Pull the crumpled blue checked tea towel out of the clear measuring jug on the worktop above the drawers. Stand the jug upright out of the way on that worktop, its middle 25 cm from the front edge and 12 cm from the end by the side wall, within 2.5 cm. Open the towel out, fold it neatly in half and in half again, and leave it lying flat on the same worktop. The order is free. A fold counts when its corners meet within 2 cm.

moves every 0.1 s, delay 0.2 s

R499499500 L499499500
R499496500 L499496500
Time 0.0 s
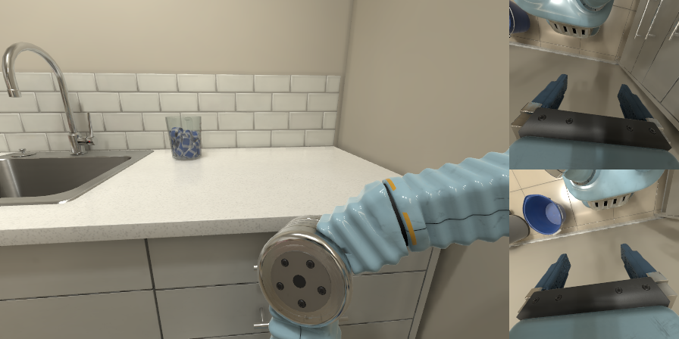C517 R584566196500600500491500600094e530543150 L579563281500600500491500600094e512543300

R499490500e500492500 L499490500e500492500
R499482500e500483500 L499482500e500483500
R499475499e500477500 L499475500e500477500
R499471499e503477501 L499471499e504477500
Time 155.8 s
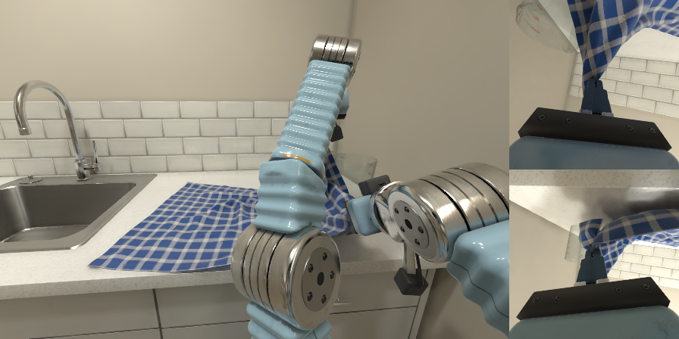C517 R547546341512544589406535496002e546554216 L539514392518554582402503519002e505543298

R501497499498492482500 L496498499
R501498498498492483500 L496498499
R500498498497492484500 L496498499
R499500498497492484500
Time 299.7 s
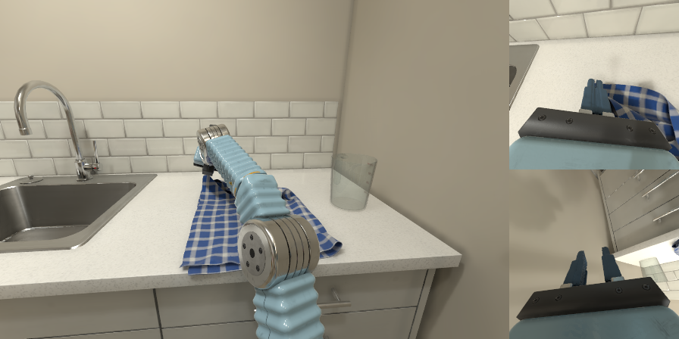C517 R578554266532576556414500550030e539541163 L458553427474560576594534505002e506551317

L501479482495511516500
L502480481495511516500
L502480481495512515500
L501480481494511515500
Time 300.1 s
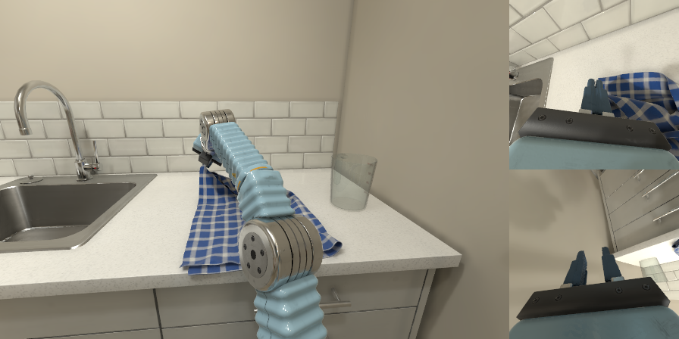C517 R578554266532576556414500550030e539541163 L459544420471560575583554489002e506549313

L500481481494511516500
L501481481494511516500
L502482481494512515500
L502485481494511515500
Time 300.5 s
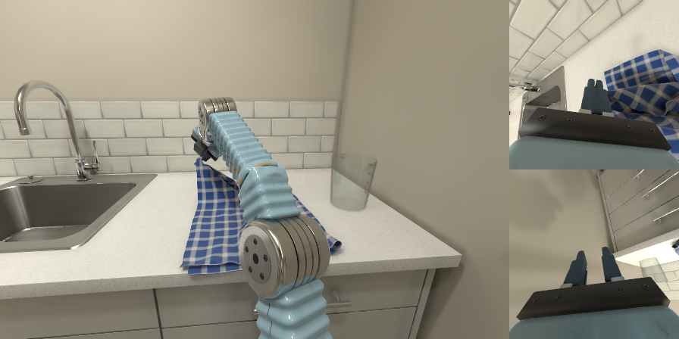C517 R578554266532576556414500550030e539541163 L459537412469559575566570472002e507547309

L501488481493511515500
L502491481492511514500
L501493482491511514500
L501494481491512514500
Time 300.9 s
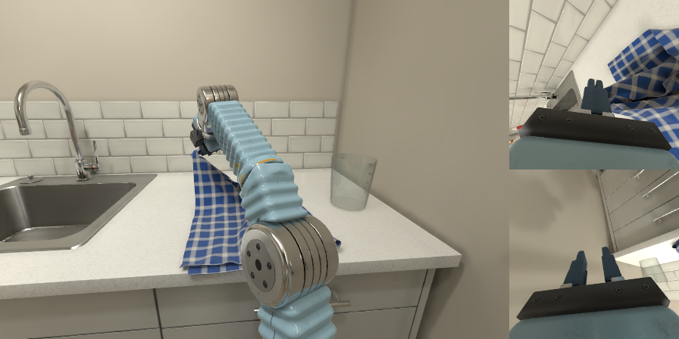C517 R578554266532576556414500550030e539541163 L460532405469559574545578457002e508545305

L501495481491512514500
L502495481491512513500
L502495482490511513500
L502494481490511513500
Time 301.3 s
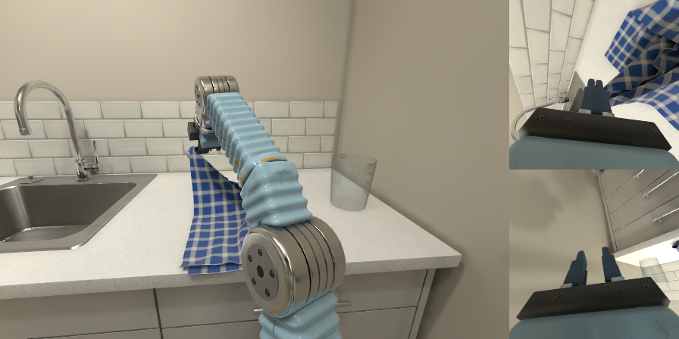C517 R578554266532576556414500550030e539541163 L461530398469562572521578441002e508543300

L502494482491512513500
L502494481491513513500
L502497481490512512500
L502499481489512511500
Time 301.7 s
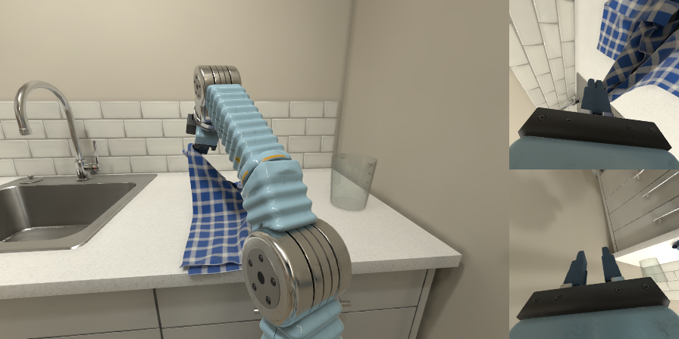C517 R578554266532576556414500550030e539541163 L462528391468565569496572430002e508543297

L502501480488513510500
L502502479488513509500
L503504478488513509500
L503504478487513509500
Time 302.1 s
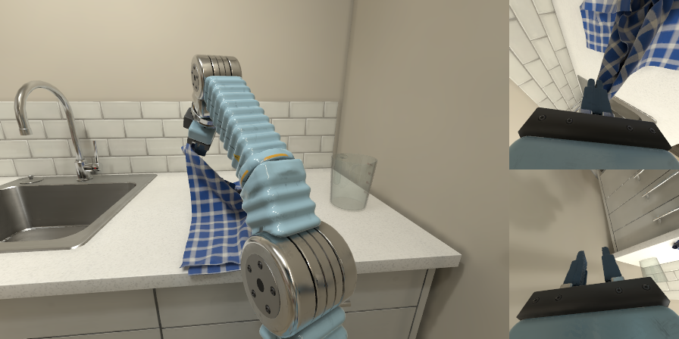C517 R578554266532576556414500550030e539541163 L463529384470571564473558423002e508542295

L503504479487513508500
L503505479487513507500e502500499
L503505478487514507500
L503504478488514507500
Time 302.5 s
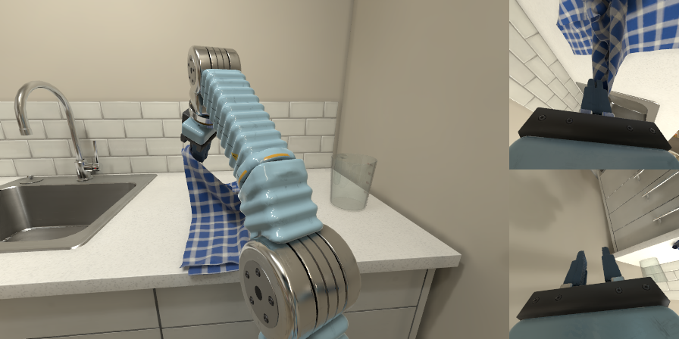C517 R578554266532576556414500550030e539541163 L464531376472578557452540422002e508541293

L503505479488514506500
L503507478488514506500
L503512477488515506500
L504515476488516505500
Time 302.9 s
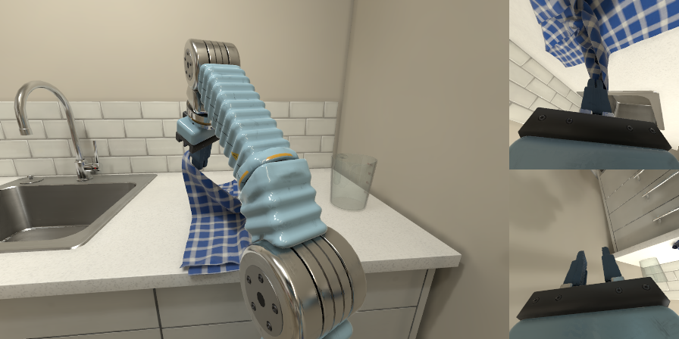C517 R578554266532576556414500550030e539541163 L465533367474584548434522428002e508541290

L504518475487516504500
L504520475487516504500
L504521475488516503500
L504521475489515502500
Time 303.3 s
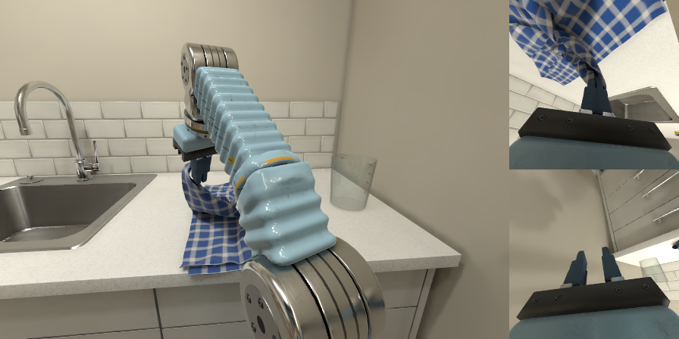C517 R578554266532576556414500550030e539541163 L467540358478590539419505442002e508540281

L504523476488515501500
L505525477488515500500
L504528479488513498500
L503527481489511497500
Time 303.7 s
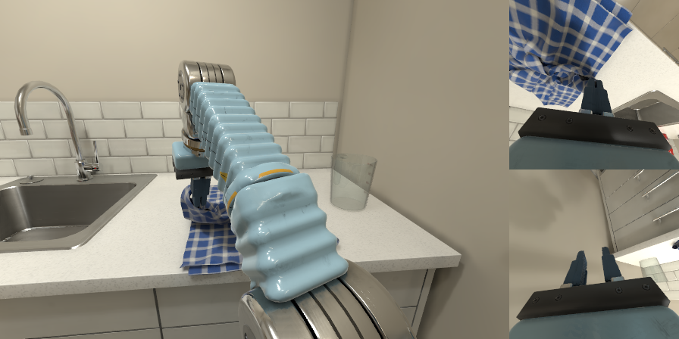C517 R578554266532576556414500550030e539541163 L469550349482594528408495461002e508540272

L502522486491508498500
L502515490494505498500
L501507494497503499500
hold
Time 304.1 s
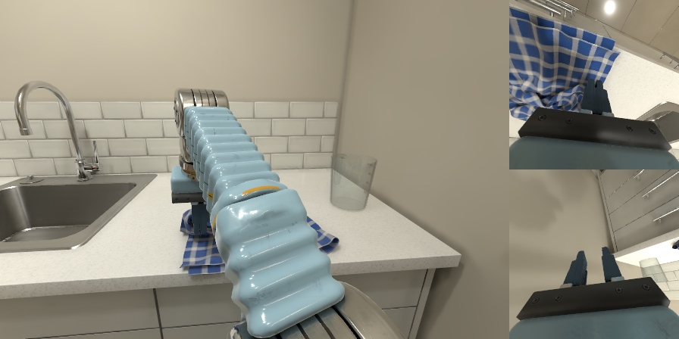C517 R578554266532576556413500550030e539541163 L470561342488598517403493475002e506540268

hold
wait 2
L499502498499500499500e503500502
L499505496498501499500
L499510493496502498500
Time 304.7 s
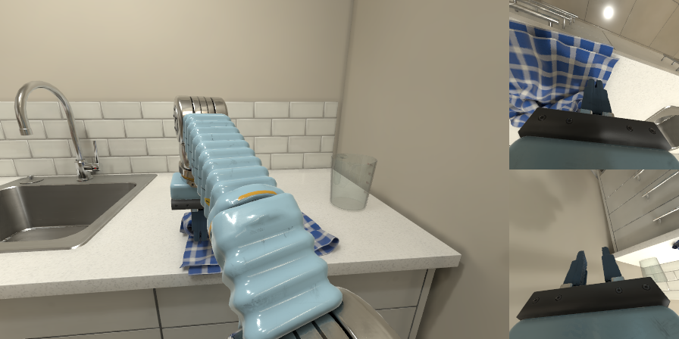C517 R578554266532576556414500550030e539541163 L470562341489598516403493477002e506540267

L498512490495502497532
L498511491496502497500
L499506494497501498500
L500499497
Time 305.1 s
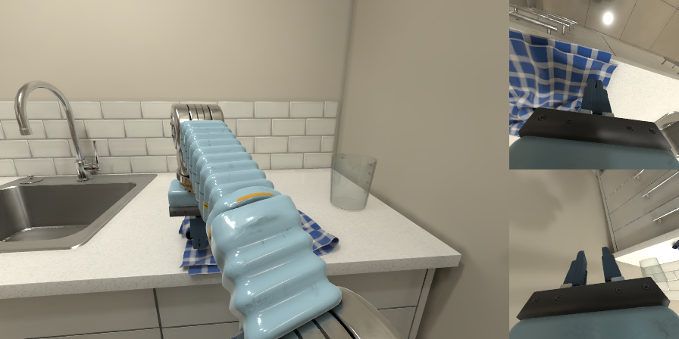C517 R578554266532576556413500550030e539541163 L469567338493599510402495479012e506540267

L500492498
L500481498
L500472497
L500467497500501500500
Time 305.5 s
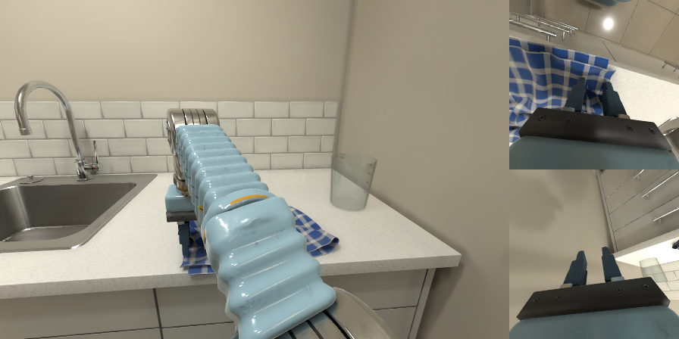C517 R578554266532576556414500550030e539541163 L470566337494599508402496480034e506540268

L500466498501503501500
L501472500501507502500
L502479503502511503500
L503486506502515504500
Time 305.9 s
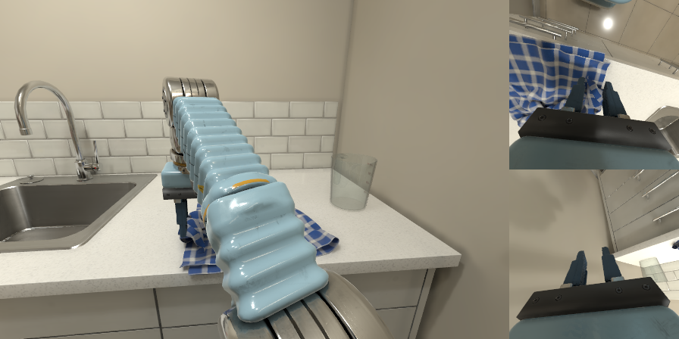C517 R578554266532576556413500550030e539541163 L470553337493599510402495483034e504540274

L504490507503518505500
L504493508503518506500
L504493508503519506500
L504493508503519506500
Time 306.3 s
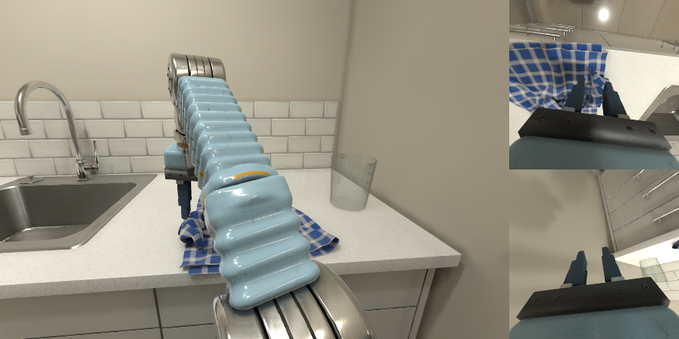C517 R578554266532576556414500550030e539541163 L471548339490598514401489504034e502540274

L504493507503518506500
L504493508503518506500
L504493508502518506500e499500498
L504493508502519506500
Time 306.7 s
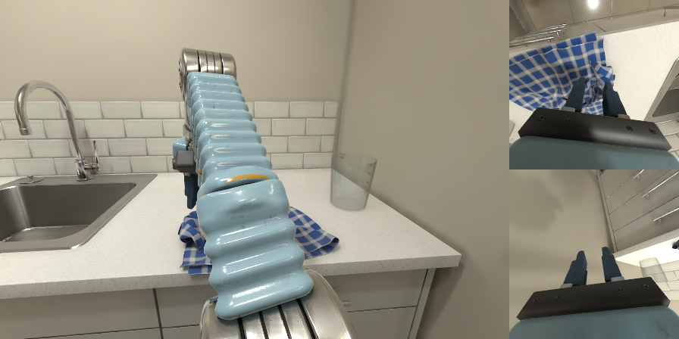C517 R578554266532576556414500550030e539541163 L473546343486597521406480529034e500541272

L505492508503519507500
L504493508503518507500
L504493508502517507500
L504493508502518508500
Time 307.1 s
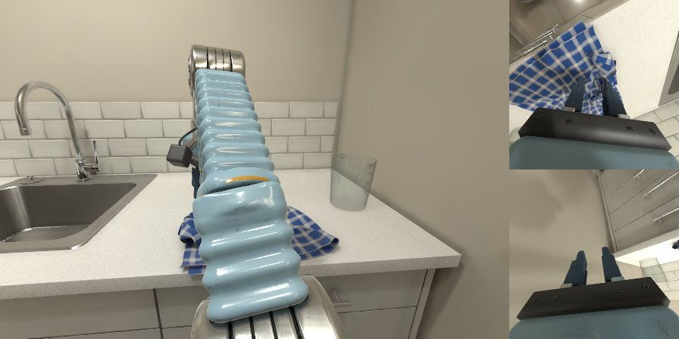C517 R578554266532576556414500550030e539541163 L475544346484595529419471551034e499541271

L505492508502518508500
L505493508502518508500
L504495508500518507500
L503497508499518507500
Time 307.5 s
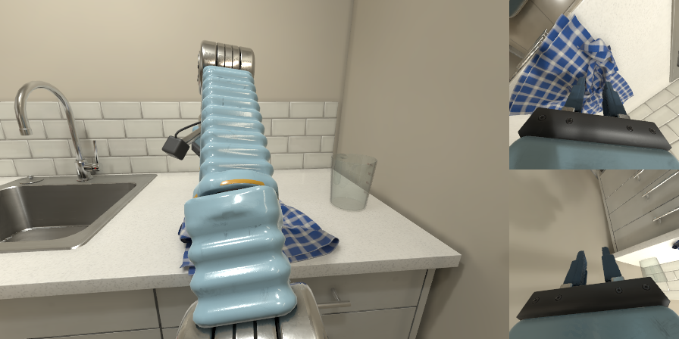C517 R578554266532576556414500550030e539541163 L477541350482592535438462568034e497541271

L503499509498518507500
L503500509498518507500
L503500509498518506500
L503500509497518506500
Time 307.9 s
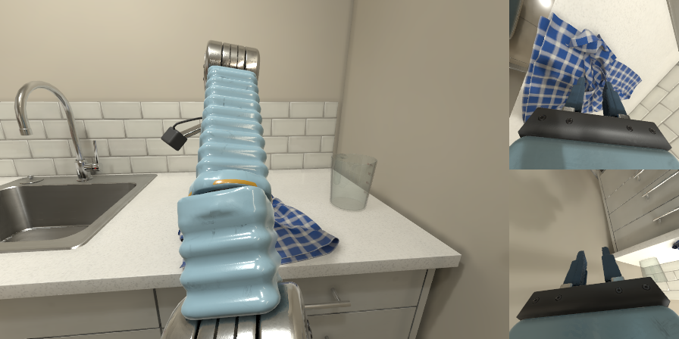C517 R578554266532576556413500550030e539541163 L478541354482591538461458582034e494542273

L503500509497518507500
L503500509497518507500
L503500508498518507500
L503500508498518507500
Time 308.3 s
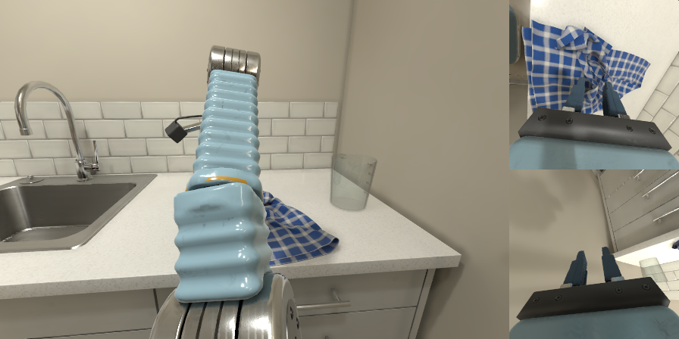C517 R578554266532576556413500550030e539541163 L480542358483591539487459590034e492542277

L503500508497518507500
L502500508497518507500
L503500509497518507500
L503500508498517507500
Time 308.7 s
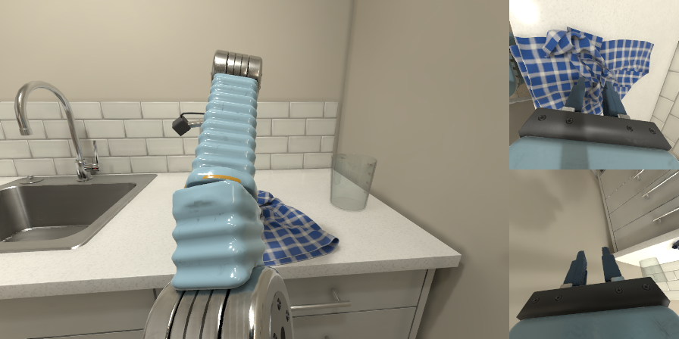C517 R578554266532576556413500550030e539541163 L481542361484591539515463592034e491543280

L503500508498516506500
L501500505499512504500
L501499503499508503500
L500498501500504502500
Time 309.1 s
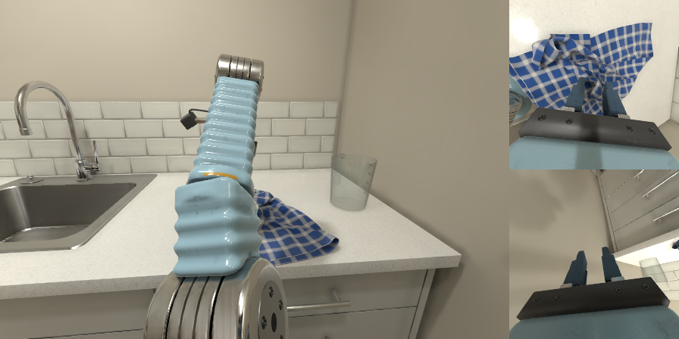C517 R578554266532576556413500550030e539541163 L482543365486591539539469587034e490543283

L500498500
hold
hold
L500500501499502500497
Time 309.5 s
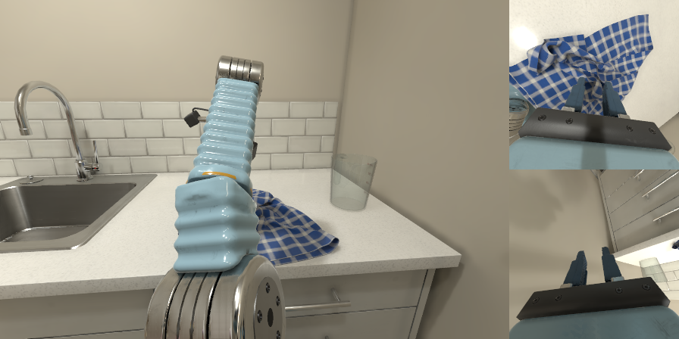C517 R578554266532576556414500550030e539541163 L483543366486591540544470585034e489543283

L499502503498505501500
L498505507496509503500
L498507510494512504500
L498509513493515504500
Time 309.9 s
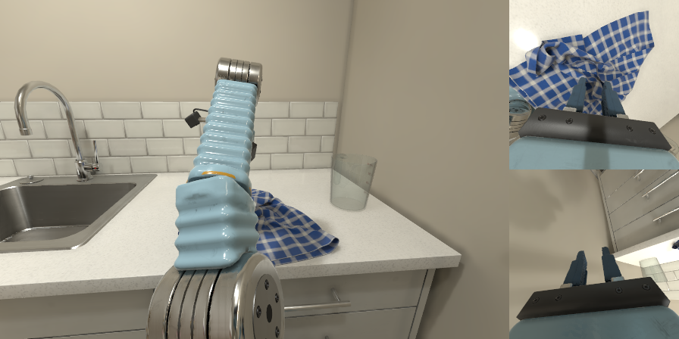C517 R578554266532576556413500550030e539541163 L482544367487591538550473582031e489544286

L497510513492516505500e507502521
L497510514492516505500
L497510514493516504500
L497510514493517504500
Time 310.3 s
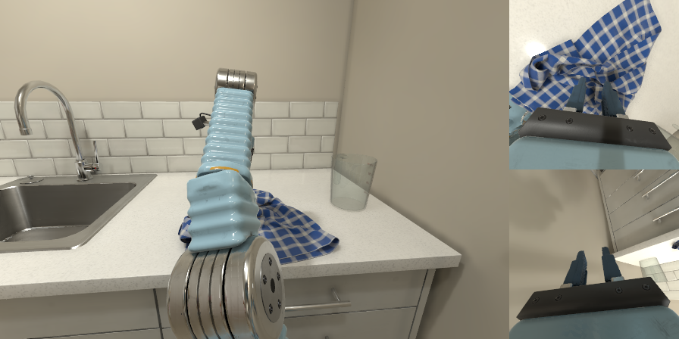C517 R578554266532576556413500550030e539541163 L481549373488594530568486572031e492545294

L497510513493517504500
L498510513493515504500
L498511511494513503500
L498514509496510502500
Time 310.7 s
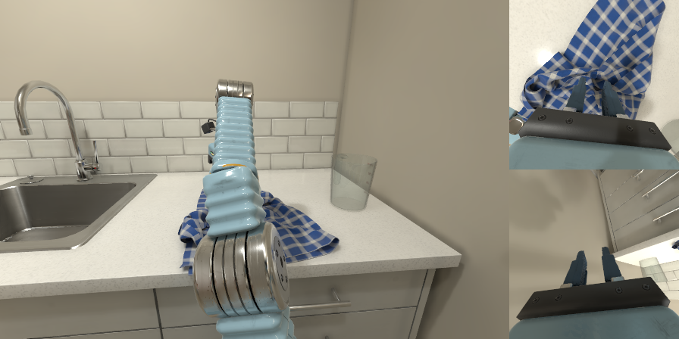C517 R578554266532576556413500550030e539541163 L480554379489597523583496555031e495547303

L498516506498507501500
L498518503
L499518501500501500469
L499514500
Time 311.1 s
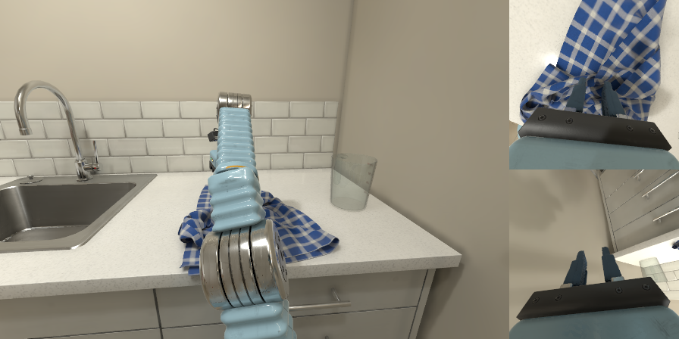C517 R578554266532576556413500550030e539541163 L480561382490597520589500546031e493547304

L500510499
L500504499
L500501499
hold
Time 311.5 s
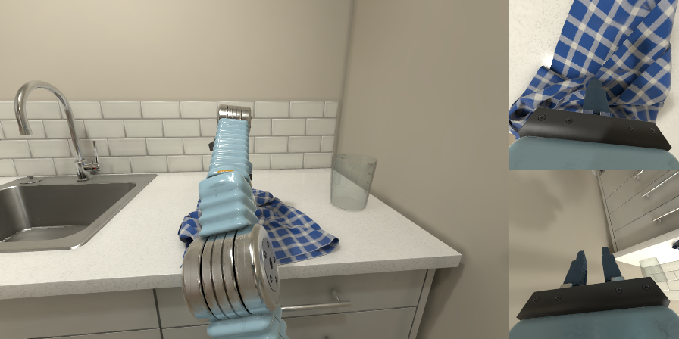C517 R578554266532576556414500550030e539541163 L480566382490597520589500546000e490547301

hold
hold
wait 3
L500494499500500500532
L500490499
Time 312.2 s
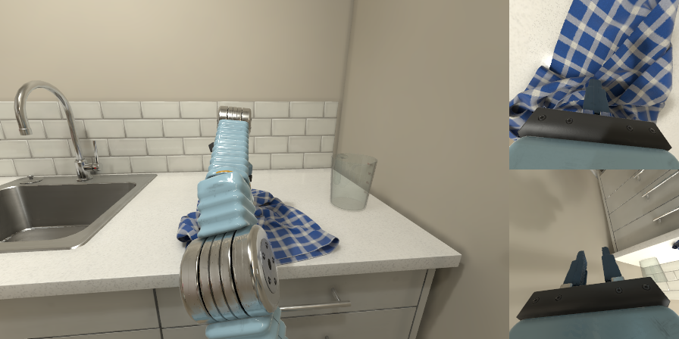C517 R578554266532576556414500550030e539541163 L480566382490597520589500546000e490547300

L499487499
L499486499
L500489499
L500493499
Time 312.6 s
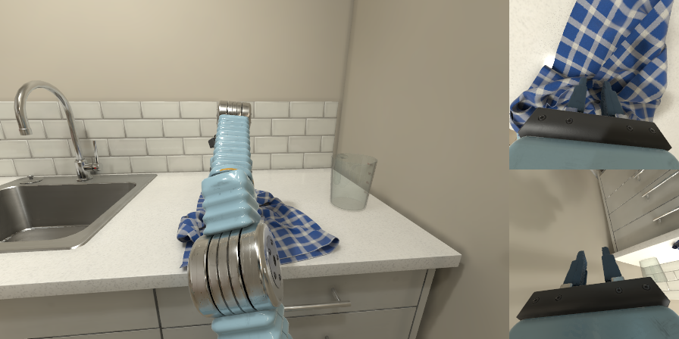C517 R578554266532576556414500550030e539541163 L480562382490597520589500546032e493547303

hold
hold
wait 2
L500502500
L499506500
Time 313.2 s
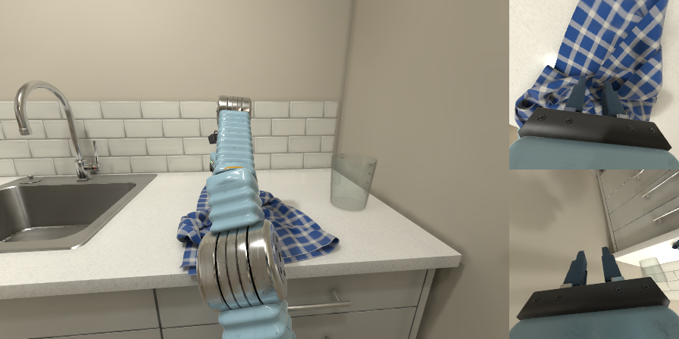C517 R578554266532576556414500550030e539541163 L480560382490597520589500546032e494547304

L498512501499500500500
L498515501
L499514502499500499500
L499509501
